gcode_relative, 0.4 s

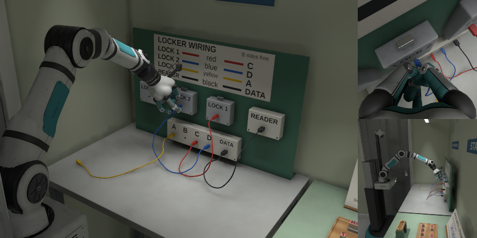R 821 50 197, 56 -32 -76, -82 -14 -55, 32, tips 0 20 122, -21 6 83, 16 21 146, -16 21 146, 11 14 100. Base. Camera -394 -711 788, 77 48 -41, 53 -85 1

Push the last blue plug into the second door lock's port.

G91 G1 X-13.5 Y4.1 Z1.1 A-0.2 B-2.7 C2.5 S37.4
M100 (thumb) 0.0 0.4 -1.3
M100 (middle) 0.2 1.1 0.7
